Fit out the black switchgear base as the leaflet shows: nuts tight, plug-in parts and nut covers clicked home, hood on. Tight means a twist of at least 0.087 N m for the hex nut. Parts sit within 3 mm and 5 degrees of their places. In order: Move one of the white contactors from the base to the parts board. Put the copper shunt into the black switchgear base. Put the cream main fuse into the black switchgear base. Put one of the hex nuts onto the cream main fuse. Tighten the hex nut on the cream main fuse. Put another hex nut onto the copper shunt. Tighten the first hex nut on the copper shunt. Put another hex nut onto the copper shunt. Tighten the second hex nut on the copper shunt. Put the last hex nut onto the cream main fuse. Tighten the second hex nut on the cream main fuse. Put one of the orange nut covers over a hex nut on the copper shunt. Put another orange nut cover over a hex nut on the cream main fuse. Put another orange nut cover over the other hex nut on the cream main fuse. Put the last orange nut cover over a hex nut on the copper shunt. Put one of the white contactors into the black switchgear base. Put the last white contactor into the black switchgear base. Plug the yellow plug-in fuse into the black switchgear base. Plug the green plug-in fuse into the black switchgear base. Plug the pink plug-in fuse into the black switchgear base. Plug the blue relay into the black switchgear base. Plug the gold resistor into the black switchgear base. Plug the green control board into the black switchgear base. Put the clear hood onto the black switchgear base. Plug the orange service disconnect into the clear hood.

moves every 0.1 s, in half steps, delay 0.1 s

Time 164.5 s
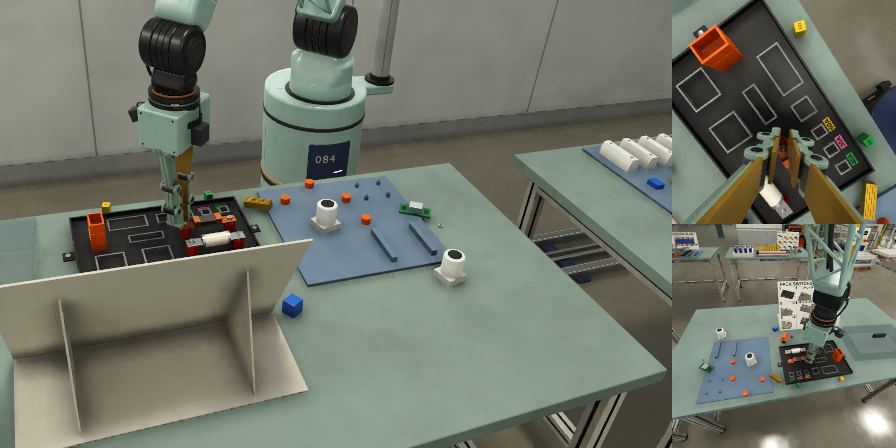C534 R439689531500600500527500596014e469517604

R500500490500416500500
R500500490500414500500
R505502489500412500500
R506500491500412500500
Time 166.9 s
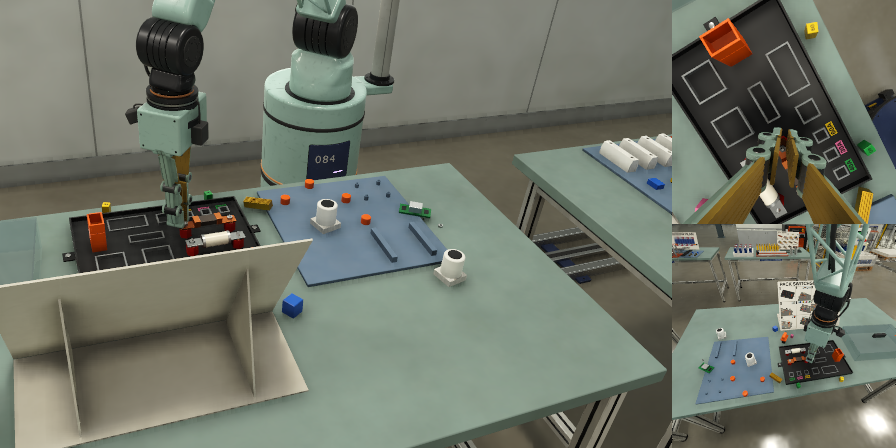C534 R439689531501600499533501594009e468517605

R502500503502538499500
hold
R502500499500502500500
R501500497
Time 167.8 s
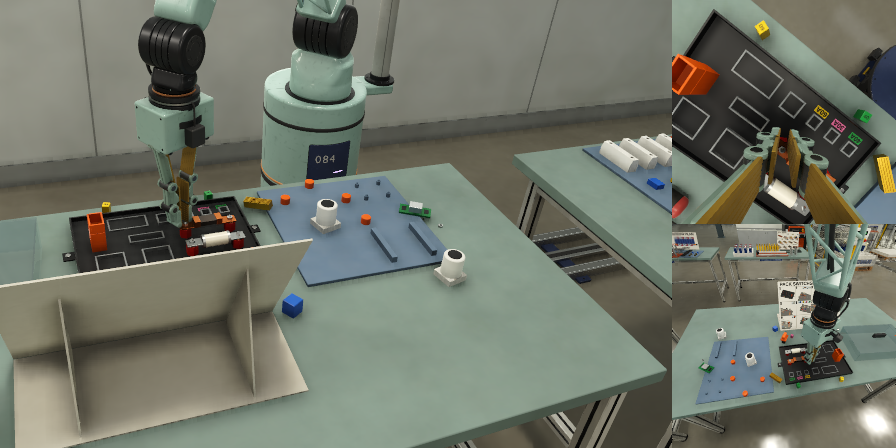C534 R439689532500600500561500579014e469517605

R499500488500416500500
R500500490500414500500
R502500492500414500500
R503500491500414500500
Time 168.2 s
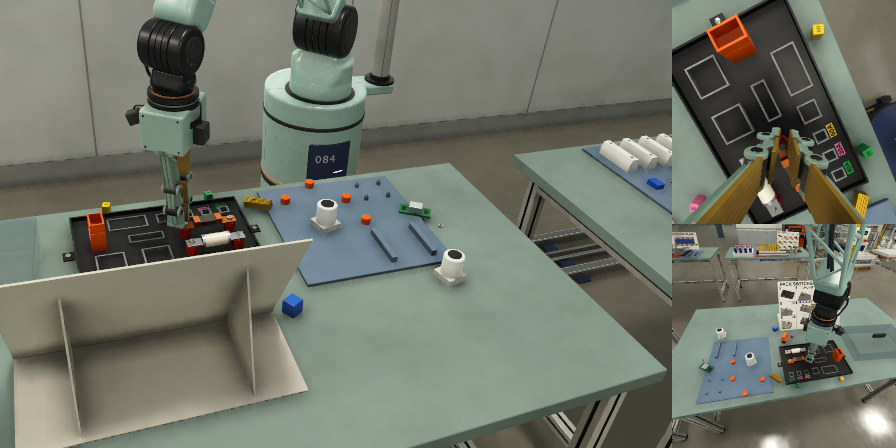C534 R439689530500600500512500599013e469518604

R503500493500424500487
R502500496500454500500
hold
hold
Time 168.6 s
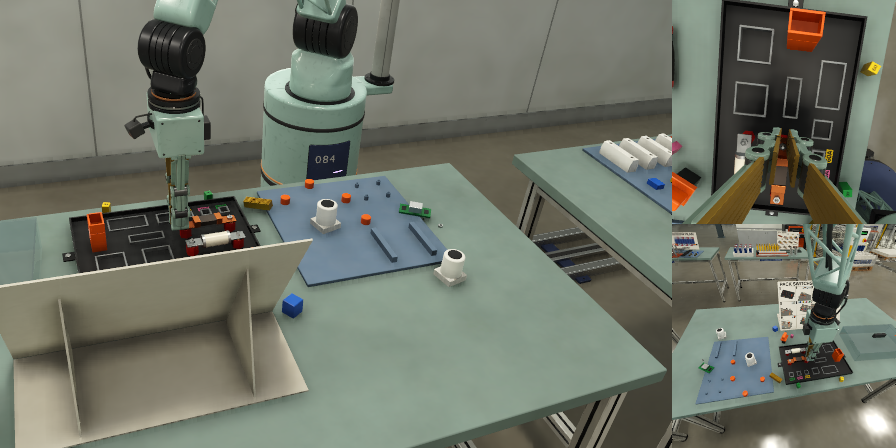C534 R440689528500600501462500593010e469518603

R499500503500508500500
R499500503500526500500
R499500506500544500500
R499500506500552500500
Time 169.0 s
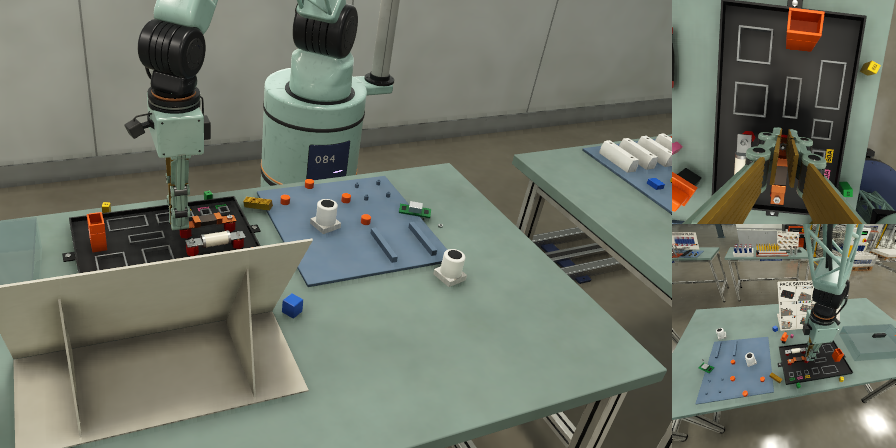C534 R440689528500600500468500595009e469518603

R499500506500552500500
R499500506502552499500
R501500504502546499500
R499500503502528499500
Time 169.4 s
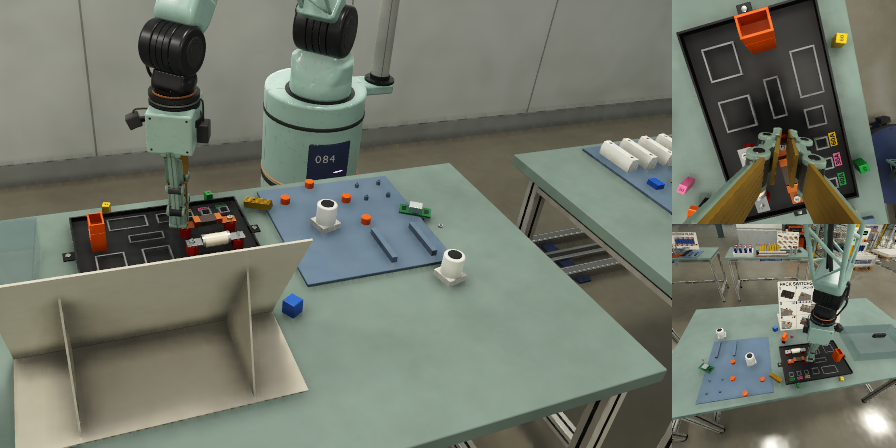C534 R440689530500600499505501600009e469518604

hold
R500500500
hold
hold
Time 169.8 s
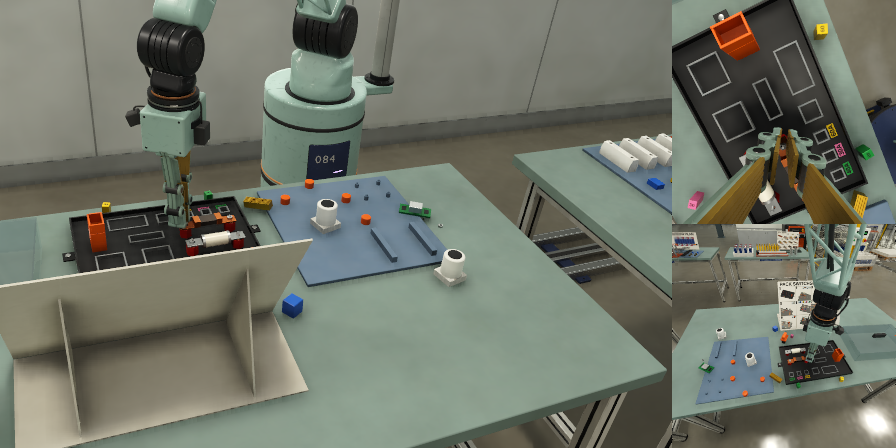C534 R440689530501600500517500598009e469518604

R500500500500500500514
R500500500500500500504
hold
hold
hold
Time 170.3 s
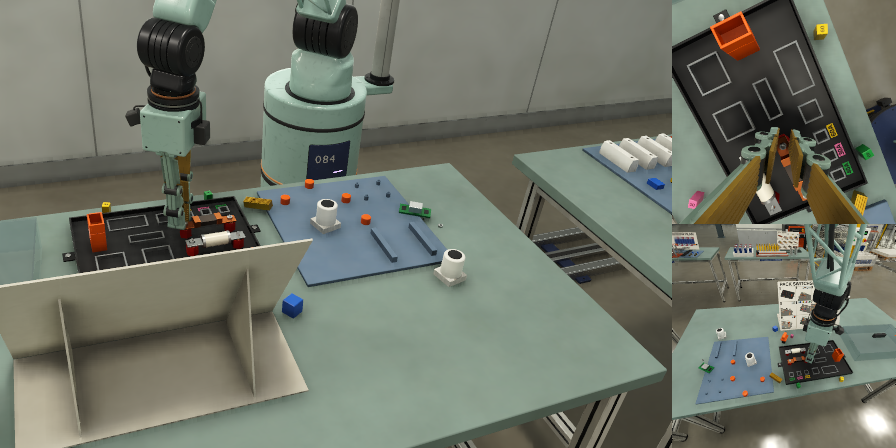C534 R440689530501600500517500598014e469518604

hold
R500500500500490500500
R501500497498460501500
R500500493498432501500
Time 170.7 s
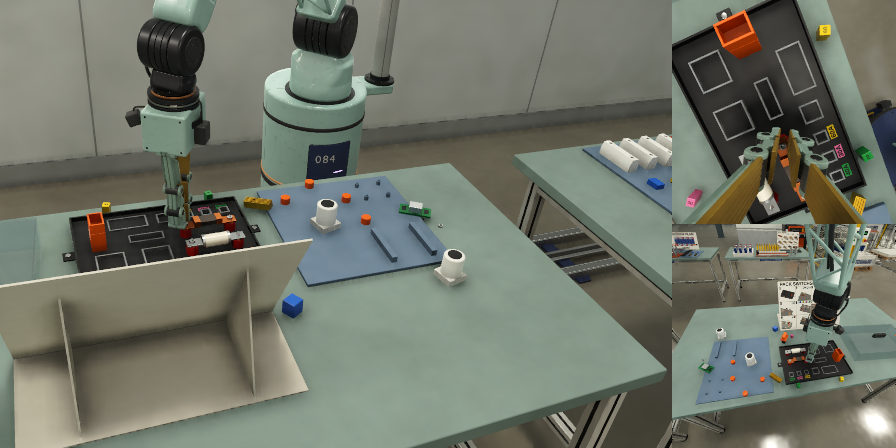C534 R440689530501600500512500599014e469518604

R502500492500418500500
R502500492500416500500
R503500493500414500500
R505500494500412500500
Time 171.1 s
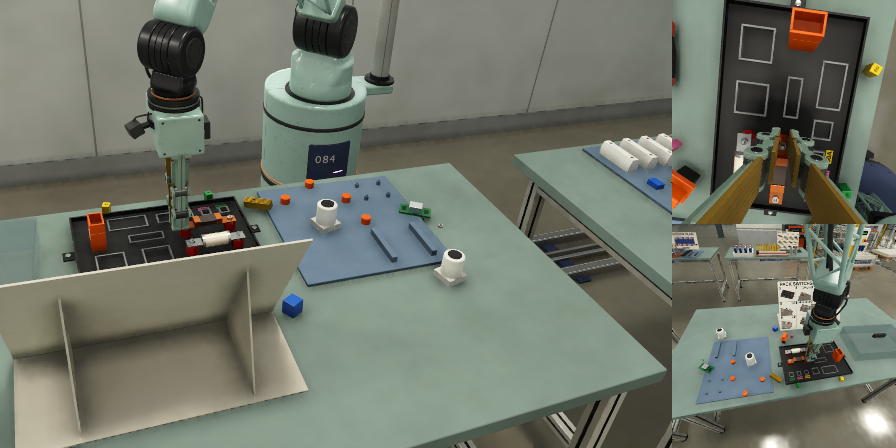C534 R440689528500600500455500589014e469518603

R505502494500428500486
R503500498500462500500
hold
R500500500
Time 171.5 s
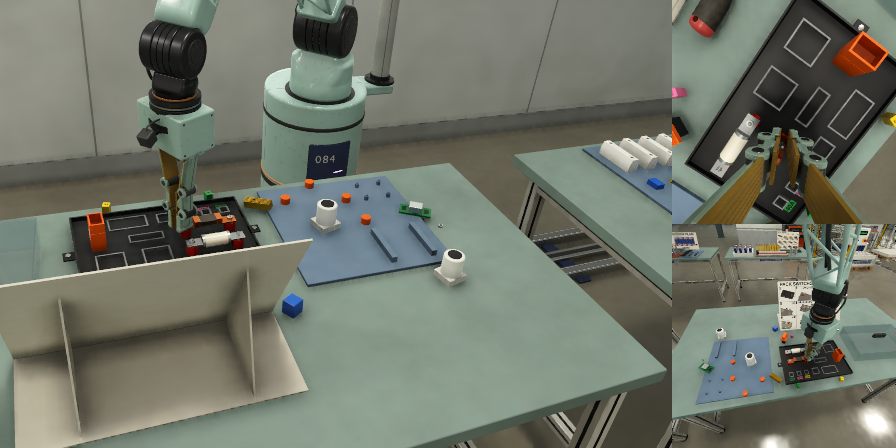C534 R441689527500600500423500564010e470519602

hold
hold
R498500501500508500500
R497500502500524500500
R495500503500538500500
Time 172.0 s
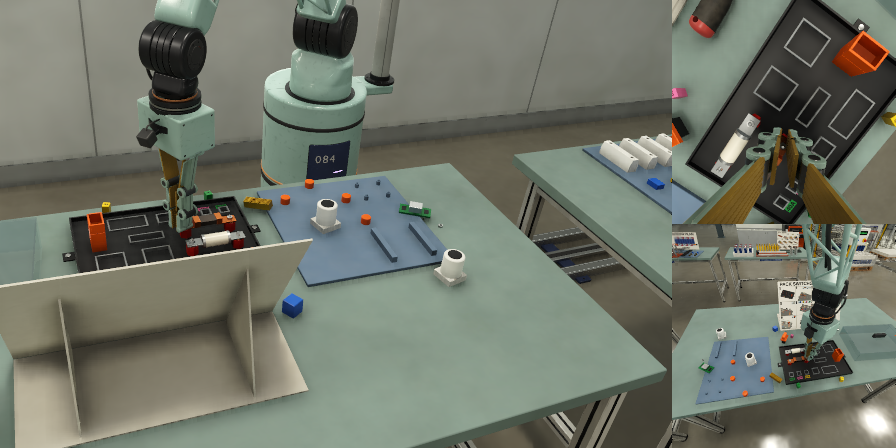C534 R441689527501600500425500566009e469519603

R495500503501544502500
R497500502501536502500
R497500502501520502500
R498500501
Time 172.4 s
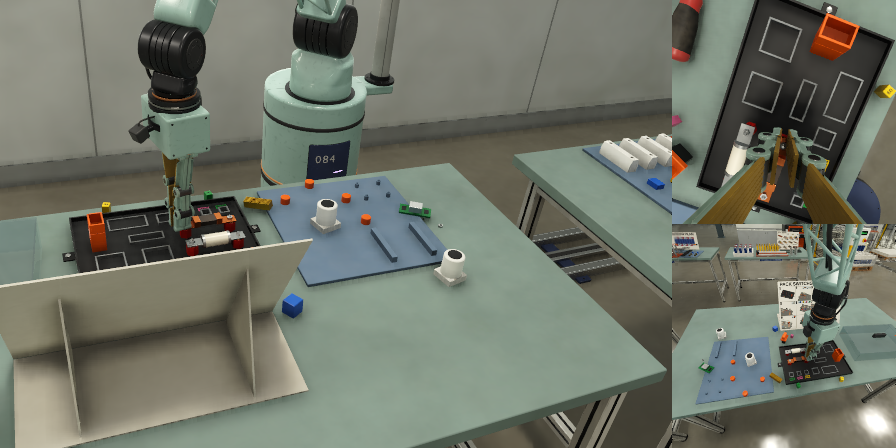C534 R440689528500600500445500583009e469518603

hold
hold
R497500502500522500500
R496500505500546500500
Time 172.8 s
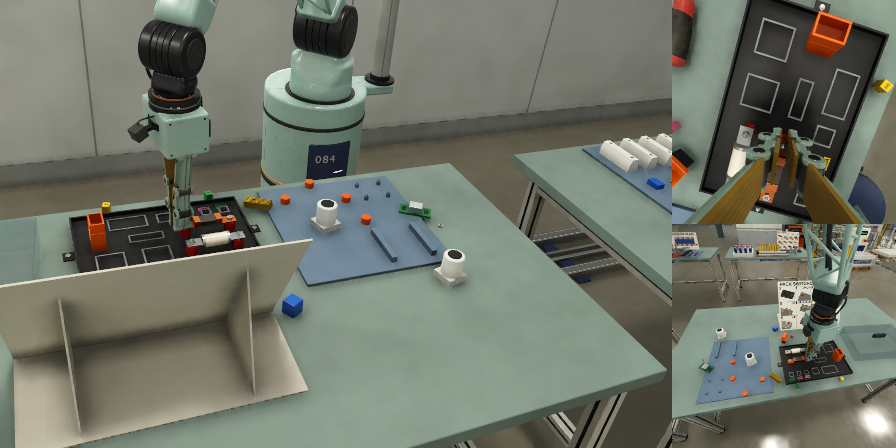C534 R440689528500600500448500585009e469518603

R496500505500558500500
R496500505501556502500
R498500504501536502500
hold
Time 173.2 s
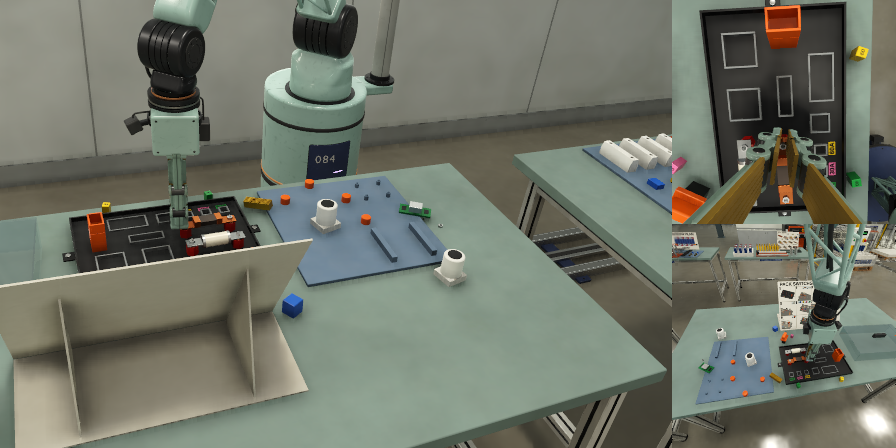C534 R440689529500600500484500599009e469518603

hold
R498500504500524500500
R499500506500548500500
R499500506500560500500
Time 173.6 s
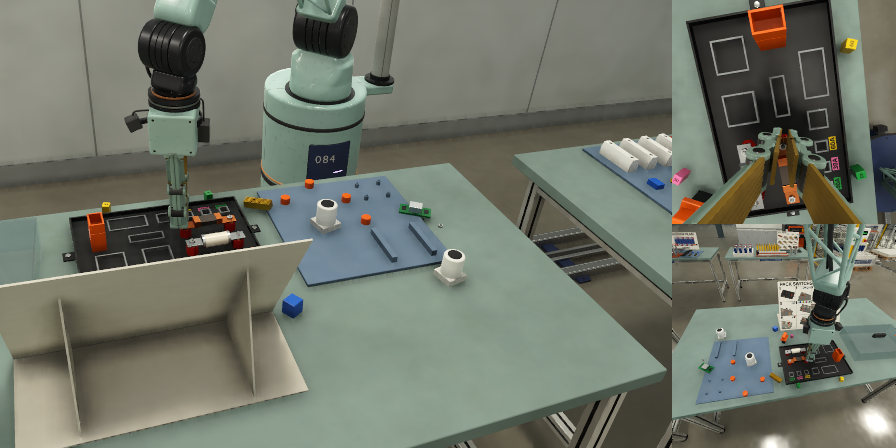C534 R440689529500600499496501600009e469518604

R499500506503556501500
R501500504503536501500
hold
hold
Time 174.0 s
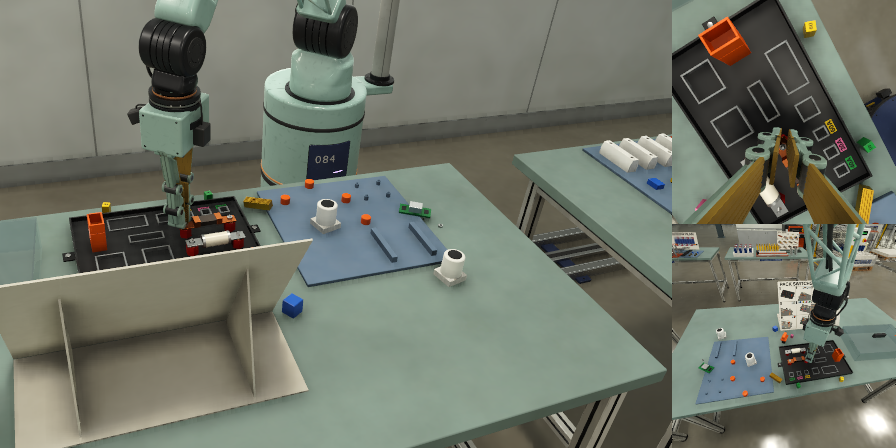C534 R440689530500600500527500596010e469518604

R500500500
hold
hold
R500500500500500500514
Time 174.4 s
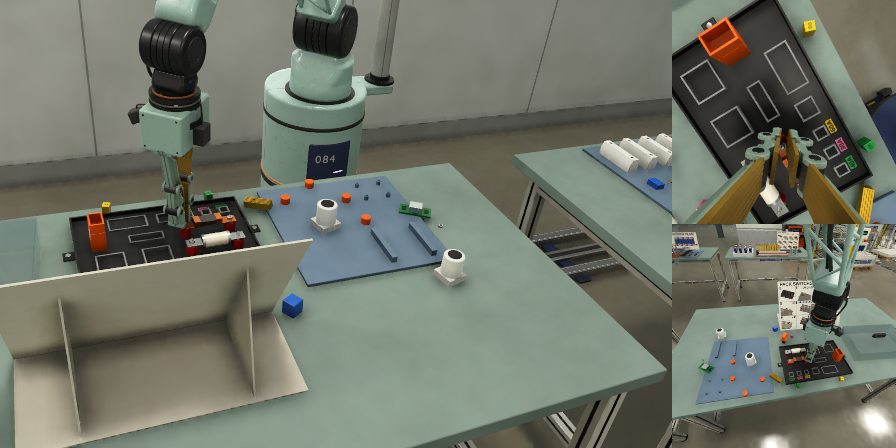C534 R440689530500600500527500596010e469517604

R500500500500500500506
hold
hold
hold
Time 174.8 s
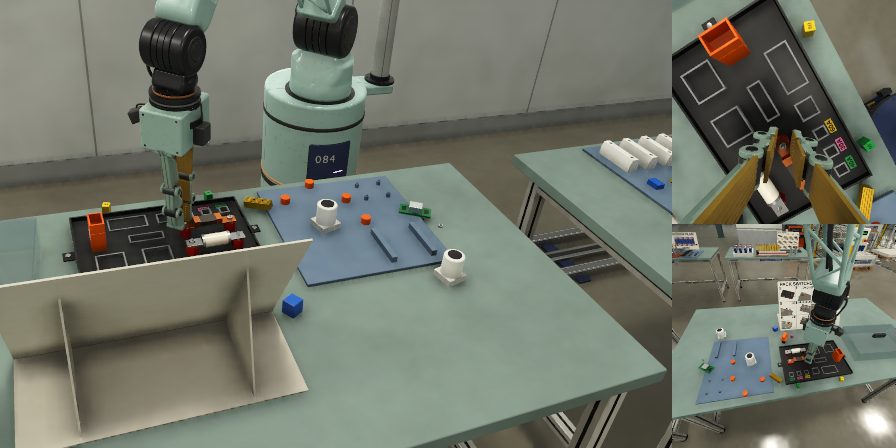C534 R440689530500600500527500596018e469517604

hold
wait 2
R506470501500500500504
R515440504
R547432512500494500500
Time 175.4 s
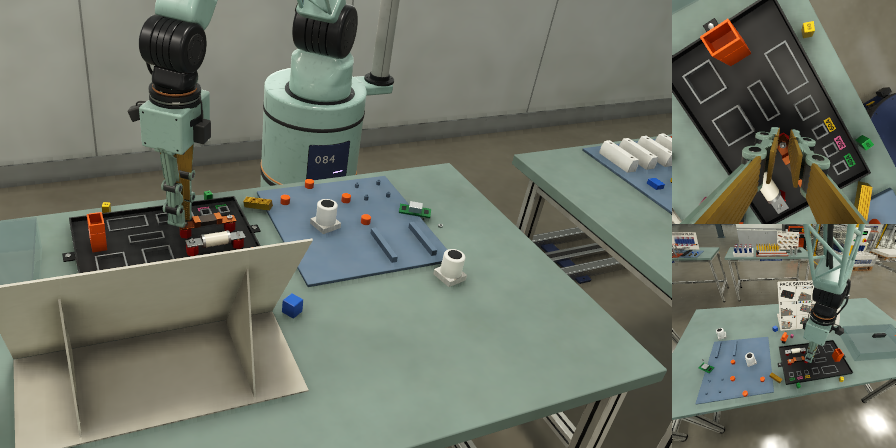C534 R440686530500600500527500596017e470517605

R579456516500486500500
R603480519502482499500
R608490523502482499500
R611500524502482499500
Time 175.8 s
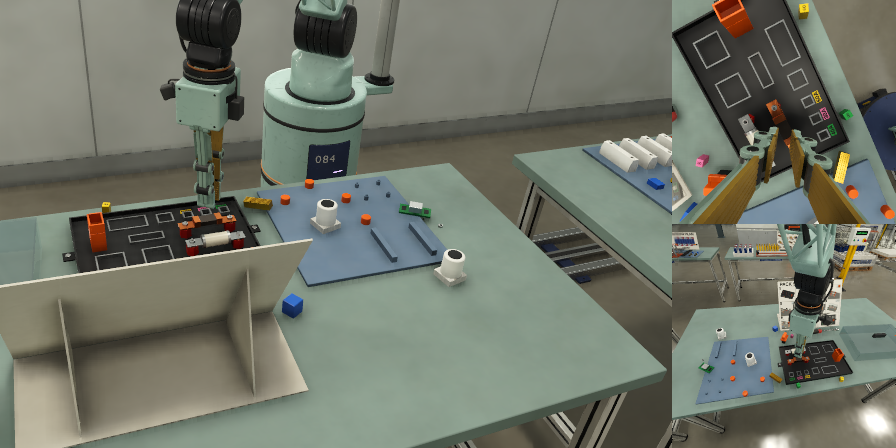C534 R457677534499600499519501598021e479509613

R611500524502482499500
R611500524502482496500
R611500524502482496500
R611498524502482496500
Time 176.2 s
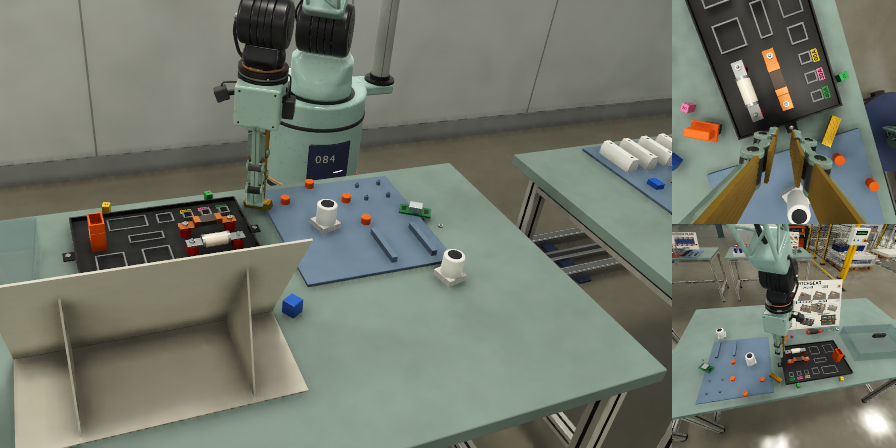C534 R479677539498600499506501600021e492505616

R612500525502482496500
R610502522501482494500
R611500524501482494500
R610500522501482494500
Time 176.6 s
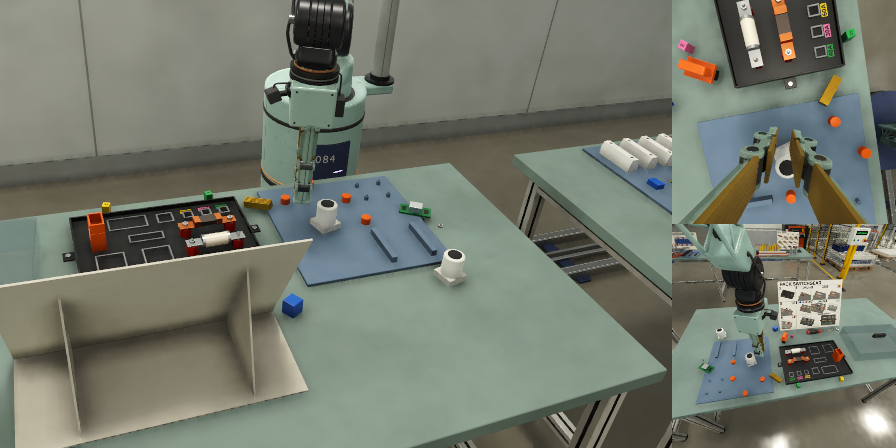C534 R502677543498600499493501600021e503503620

R612500525502484496500
R611500524502484496500
R611500524502482496500
R611500524501482494500
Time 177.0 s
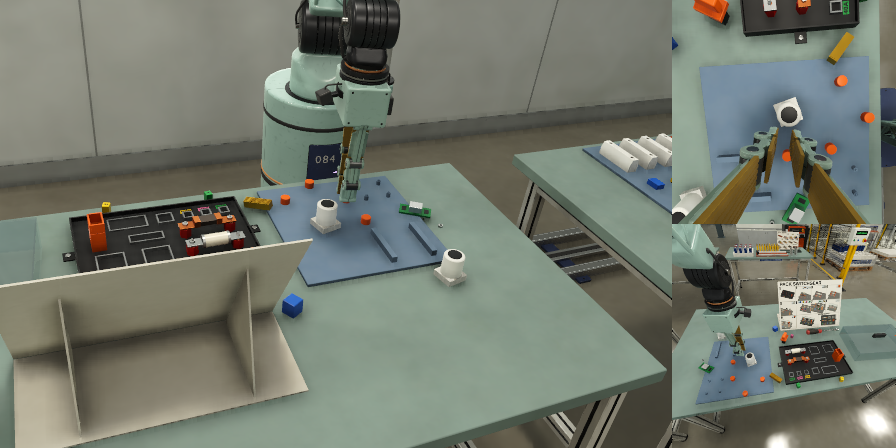C534 R524677548498600500481500598021e515501623

R611500524501482494500
R611500524501482494500
R611502524502482496500
R611500524502482496500
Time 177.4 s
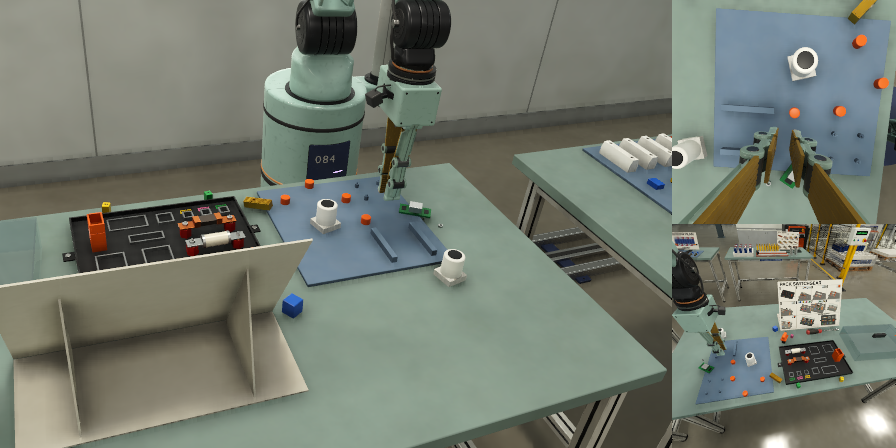C534 R547677553498600499469500595021e526501625

R612502523501482494500
R611506524501482494500
R605516523501482494500
R582546517502486496500
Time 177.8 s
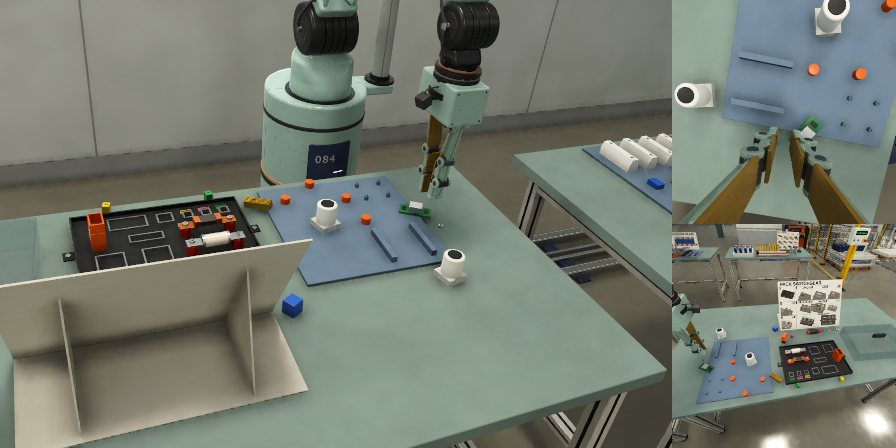C534 R569677558498600499457500590021e538502627

R553572510502492496500
R525574505
R508550502
R500524500
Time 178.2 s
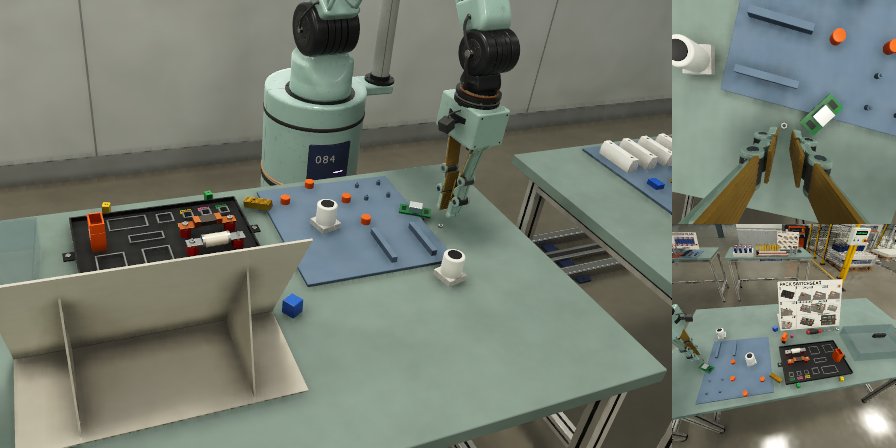C534 R579690560498600500452499588021e548508621

R499510498499500496500
hold
hold
R500516500
